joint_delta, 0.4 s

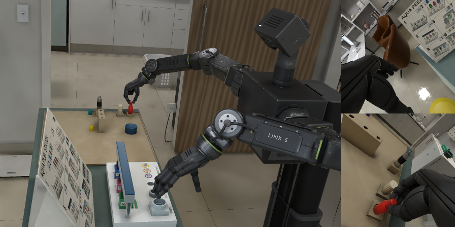R joints 100 87 -126 53 134 -39 -44, 411 -711 81, 0 0 -100, 99 -17 0, 7, tips 13 27 104, 20 48 106, 5 45 105, -8 34 55, -18 33 50. L joints -3 105 15 123 86 -62 42, 453 342 290, 0 0 -100, -100 0 0, 81, tips 13 10 103, 18 -89 104, 3 -90 105, -11 -90 102, -24 -88 86. Torso joints 784. Base. Camera 709 1143 836, -24 -89 -39, -97 21 11

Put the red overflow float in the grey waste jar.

R529512527503436463533493t500506498i499495498m500498499r500500497l500500497 L499501500500500501500500 B500500500
